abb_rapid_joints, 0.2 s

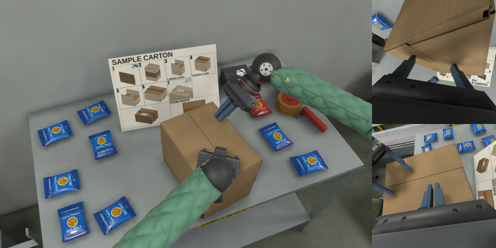R joints 79 24 -68 69 -70 75 -55, 959 18 279, -7 71 -70, 100 10 0, 6. L joints 87 45 -89 112 59 -51 39, 841 72 248, 58 -43 -69, 60 80 1, 88. Torso joints 636. Base. Camera 396 385 1110, 55 -24 -80, -39 -92 2
T_ROB_R: MoveAbsJ [78.5,23.9,-67.7,69.3,-69.9,74.7,-55.4], vmax, fine, tool0;
T_ROB_R: g_MoveTo 6.1;
T_ROB_L: MoveAbsJ [86.8,45.5,-88.9,112.0,59.5,-50.8,39.2], vmax, fine, tool0;
T_ROB_L: g_MoveTo 87.6;
Set_torso [636.4];
Set_base [0.0,0.0,0.0];

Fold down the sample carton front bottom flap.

T_ROB_R: MoveAbsJ [78.2,29.4,-68.1,75.9,-72.3,70.8,-47.0], vmax, fine, tool0;
T_ROB_R: g_MoveTo 15.0;
T_ROB_L: MoveAbsJ [86.7,45.3,-89.3,111.8,59.5,-51.1,39.0], vmax, fine, tool0;
Set_base [0.1,0.0,0.0];
